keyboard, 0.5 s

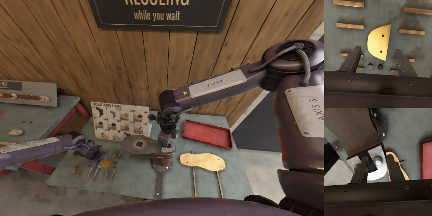R 27 530 257, 0 100 0, 43 0 90, 34. L -381 744 219, 0 100 0, 10 0 100, 62. Base. Camera 800, 0 74 68, 100 0 0

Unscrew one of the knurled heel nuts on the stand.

R> f1 x34
